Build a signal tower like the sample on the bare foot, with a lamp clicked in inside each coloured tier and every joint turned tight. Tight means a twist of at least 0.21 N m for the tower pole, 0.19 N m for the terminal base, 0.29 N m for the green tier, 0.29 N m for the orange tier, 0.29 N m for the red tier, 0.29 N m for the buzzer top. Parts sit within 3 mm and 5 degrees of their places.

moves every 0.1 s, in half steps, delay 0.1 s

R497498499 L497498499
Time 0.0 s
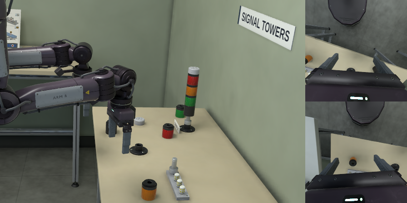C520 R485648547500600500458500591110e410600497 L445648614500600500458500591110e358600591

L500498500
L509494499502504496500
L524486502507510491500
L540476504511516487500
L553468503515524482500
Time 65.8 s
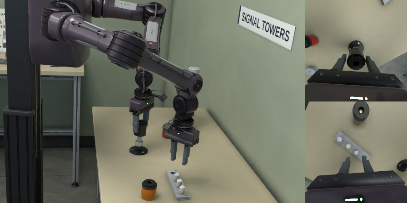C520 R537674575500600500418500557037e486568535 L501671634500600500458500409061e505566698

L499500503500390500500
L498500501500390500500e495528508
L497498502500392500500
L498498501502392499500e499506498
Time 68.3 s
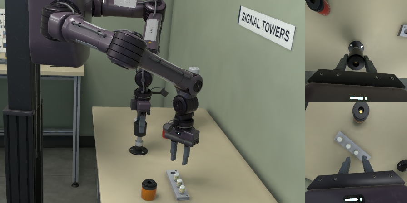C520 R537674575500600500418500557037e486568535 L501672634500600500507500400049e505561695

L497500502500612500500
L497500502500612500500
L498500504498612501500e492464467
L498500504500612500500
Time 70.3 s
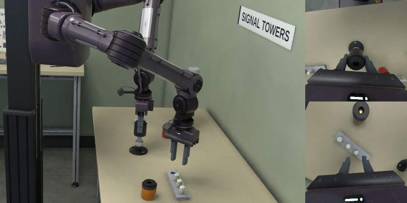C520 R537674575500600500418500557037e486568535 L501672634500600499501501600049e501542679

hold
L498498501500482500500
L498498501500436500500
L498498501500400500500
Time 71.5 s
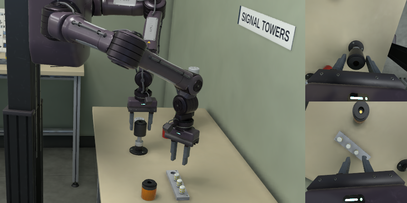C520 R537674575500600500418500557037e486568535 L501672634499600500404500473061e505559694

L497498502499386498500
L497500502500386500500
L498500501500386500500e497534511
L498500501500386500500
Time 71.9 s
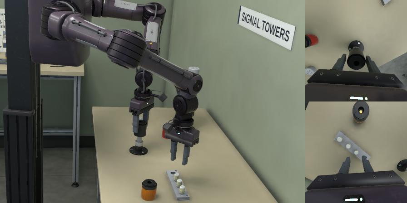C520 R537674575500600500418500557037e486567535 L501672634500600500459500409061e505567699

L499498503500386500500
L499498503500386500500
L497500502500388500500e497518502
L497500502500388500500e500502496
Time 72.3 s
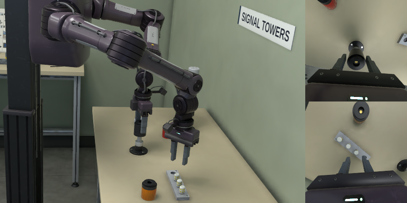C520 R537674575500600500418500557037e486568535 L501672634500600499544500410061e504574702

L498498501500386500500e501498497
L498498501500386500500e500502500
L498498501500386500500e499506498
L497498502500404500460e501498497
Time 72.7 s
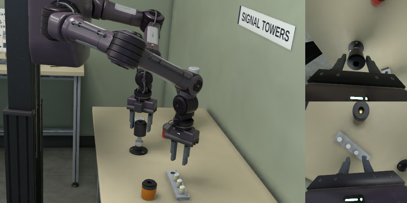C520 R537674575500600500418500557037e486568535 L501672634500600500597500476061e504575702

L498500504500450500460
L499500503500486500460
L498498501
L498498501500500500460
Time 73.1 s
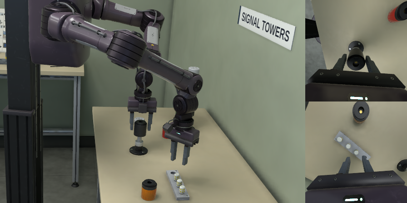C520 R537674575500600500418500557037e486568535 L501672634500600500599500510051e504575702

L498498501500502500490
L498498501500518500490
L498498501500562500490
L497500502500598500500e506470490
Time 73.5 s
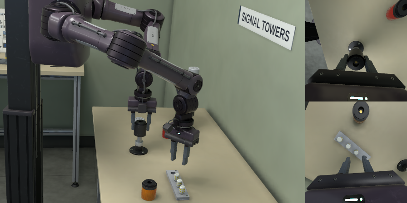C520 R537674575500600500418500557037e486568535 L501672634500600500600500498049e504574701

L497500502500610500500
L497500502500612500500
L497500502500612500500e503464482
L497500502500612500500
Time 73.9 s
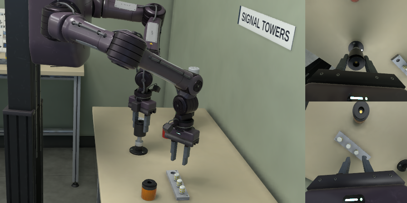C520 R537674575500600500418500557037e486568535 L501672634500600500565500424049e505568699

L497500502500610500500
L497500502500612500500
L497500502500612500500e498462469
L495500503500610500500
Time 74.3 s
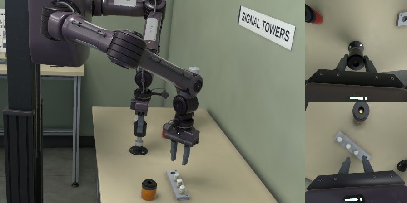C520 R537674575500600500418500557037e486568535 L501672634500600500485500401049e505560695

L495500503500610500500
L496500505500612500500
L496500505500612500500
L496500505500612500500
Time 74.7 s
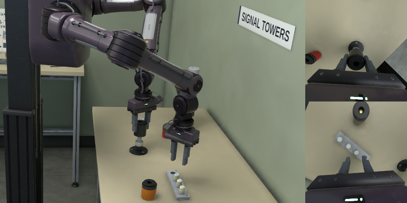C520 R537674575500600500418500557037e486568535 L501672634500600500416500446049e504551689

L498500504500612500500e495488480
L498500504500610500500e500502496
L498500504500612500500e502508503
L499500505500612500500e502508503
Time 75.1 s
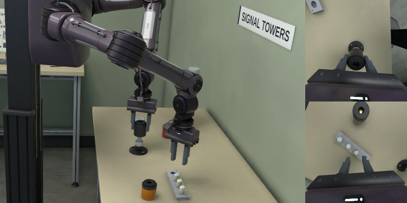C520 R537674575500600500418500557037e486568535 L501672634500600500404500529049e503547685

L499500505500612500500e499500494
L498500504500614500500
L498500504500618500500
L495500503500604500500
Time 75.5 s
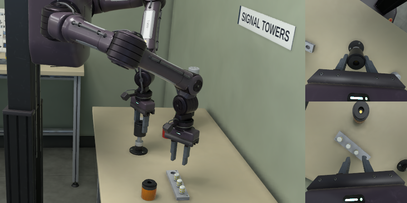C520 R537674575500600500418500557037e486568535 L501672634500600500455500589049e503546684

L495500503500562500500
L493500504500530500500
L495500503
hold
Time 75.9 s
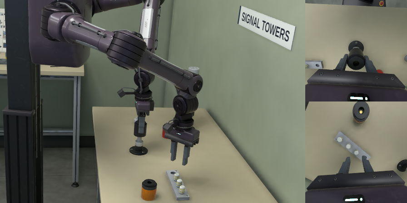C520 R537674575500600500418500557037e486568535 L501672634500600500489500599049e501542680

R499502503
R497516502
R496532500 L497500502500506500515
R497546502
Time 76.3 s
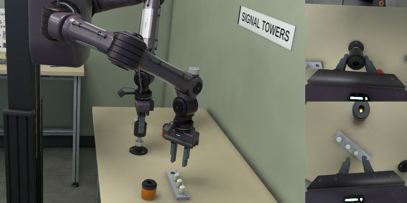C520 R537677575500600501418500557037e486569535 L501672634500600500489500599049e501542679

R497552502
R497548502
R498538501
R498526501
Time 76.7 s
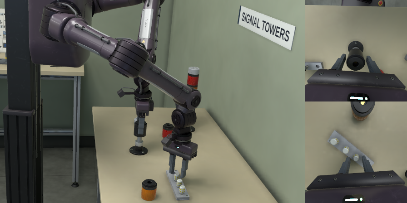C520 R537688575500600500418500557037e488575538 L501672634500600500491500600064e501542679

R498514501500498500464
R498506501
hold
hold
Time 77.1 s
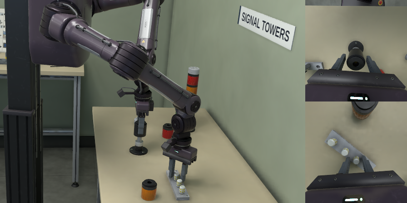C520 R537691575500600500418499557037e488577540 L501672634500600500491500600064e501542679

hold
hold
hold
hold
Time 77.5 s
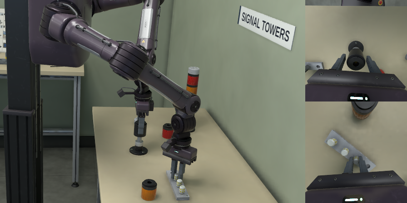C520 R537691575500600500418500557017e488577540 L501672634500600500491500600064e501542679

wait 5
R497498499
hold
hold
R497478502 L499476503500500500503
R495454503 L499452505500496500504
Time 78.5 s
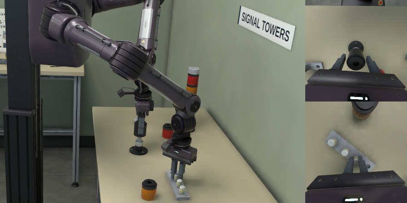C520 R537691575500600500418499557017e488577540 L501672634500600500491500600064e501542679

R491434512e497464488 L500434516500484500500
R483424526e498460489 L503426533500470500500
R472426547e502468496 L510438564500460500500
R462432562 L517460592500452500500
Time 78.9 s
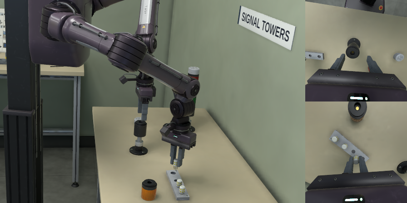C520 R534676579500600501418500557017e487570536 L502657639500600500475500597068e499532687

R453438579 L524480611498444501500e493502622
R446442590 L525494620500438500500e492540648
R441450597 L523506626500434500500e480568658
R441454600e532486546 L526510626500432500500e460578653
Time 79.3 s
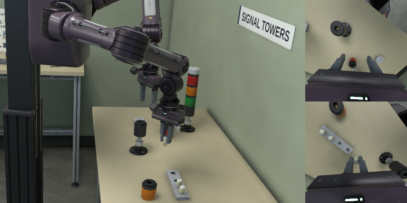C520 R524663597500600500418500557017e488565537 L508654664500600500436500577068e497532714

R438456599e538468561 L526512626500430500500e445584635
R438458599500500500500e539452574 L526512626502430499500e432578617
R441466593e538460580 L524512627502428499500e427556589
R444474586e529464580 L525510625502428499500e427544573
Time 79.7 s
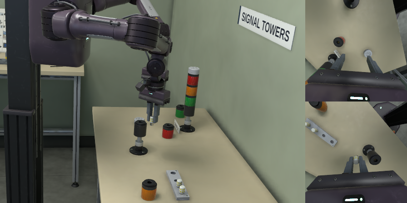C520 R510654619500600500418501557017e496558550 L514656692500600499405500532068e484549746

R454490571e522480568 L527510621500428500500
R465506551e515502554 L528512623501428502500
R480516528 L537512618503430501500
R492520510 L543512612502434499500
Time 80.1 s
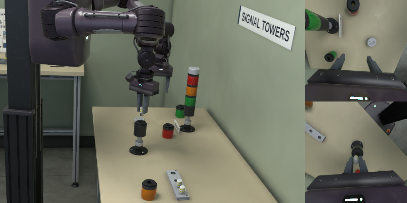C520 R501653633500600500418500557017e501554565 L520659720499600499403499477068e469556759

R498514501 L551512595502440499500
R497504499 L561514576502446499500
L577518543502452499500
L587520514502456499500
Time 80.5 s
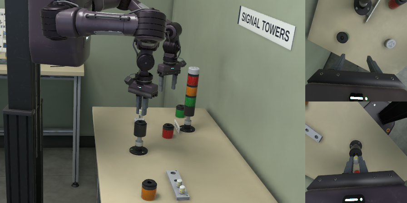C520 R501655634500600500418500557017e501556567 L533663740499600500423499437068e468559760

L582530493502462499500
L565540487502468499500
L536536490501482497500
L513528495
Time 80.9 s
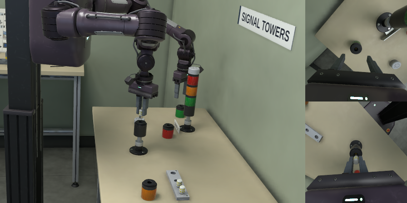C520 R501656634500600500418500557017e501556567 L549671740499600500443499418068e483564748

L501514497
hold
L498498497500500500500
hold
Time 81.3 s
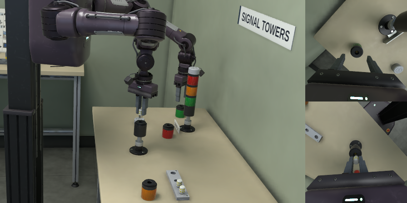C520 R501655634500600500418500557017e502556567 L550674740500600500443500418068e485567746

hold
hold
hold
R498498497 L496496498
R497500495 L497494495
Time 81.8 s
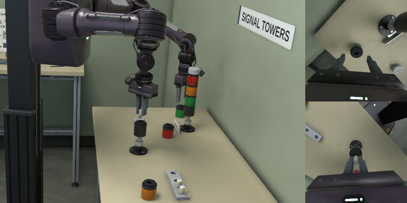C520 R501655634500600500418500557017e501556567 L550674739500600500443500418068e485567746

hold
hold
hold
R499512498
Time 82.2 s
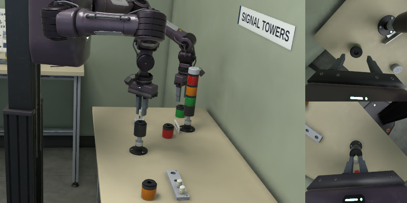C520 R501656634500600500418500557017e501556567 L550674739500600500443500418068e485567746

R500522500 L496498498
R500520500
R499514498
R496512498
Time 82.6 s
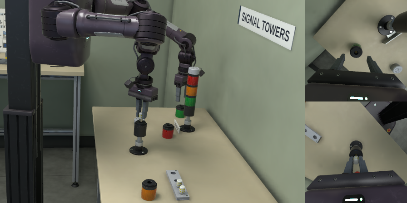C520 R501659634500600500418500557017e502558567 L550674739500600500443500418068e485567746

R497510499
R499510498
R498510497
R496510498
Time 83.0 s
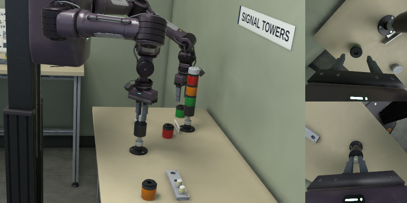C520 R501662634500600500418500557017e502560568 L550674739500600500443500418068e485567746

R496516498
hold
hold
R496508498 L499512498
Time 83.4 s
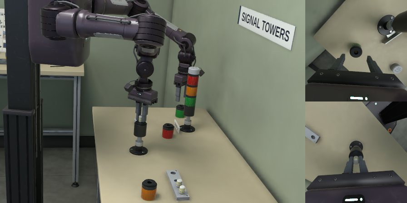C520 R501662634500600500418501557017e502560568 L550673739500600500443500418068e485567746

R496502498501502502516 L499528498
L498542497
R496502498500500500500 L496550498
L496548498
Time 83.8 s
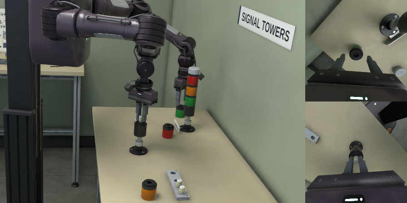C520 R501662634500600500418500557017e502560568 L550680739500600500443500418068e487570744

L497540499
L498528497
L496518498500500500460
L496508498500500500460
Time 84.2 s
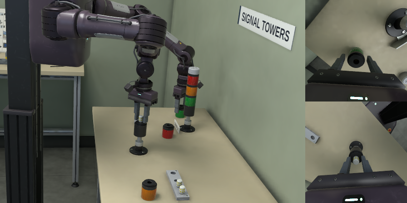C520 R501663634500600500418500557033e502561568 L550689739500600500443500418068e488576740

L497500499502500499460
hold
hold
L496498498500500500460
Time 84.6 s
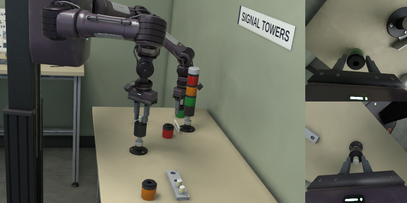C520 R501662634500600500418500557033e502561568 L550691739500600500443500418053e489577739

R499498498 L496498498500500500490
L496498498500500500490
L497498499500500500490
hold
hold
L496498498
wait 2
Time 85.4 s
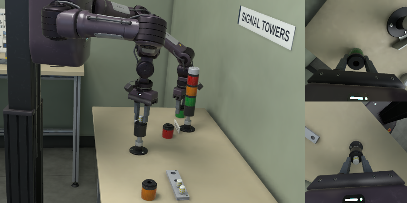C520 R501662634500600500418500557033e502561568 L550691739500600500443500418049e489577739

R496486498 L496476498
R498470497500500500504 L496450498
R502450492e496466486 L495418496500496500500
R506438483 L494392490500492500500
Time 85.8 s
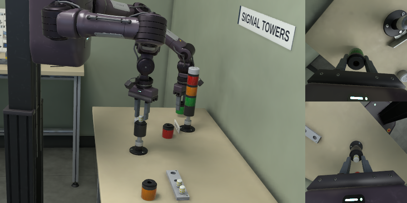C520 R502658634500600500418500557033e502559567 L550684739500600500443500418049e488574742

R514448464 L488380479500488500500
R526468445 L482380469500486500500
R537490425 L479390457498486501500e483450515
R547506410 L474406444499486503500
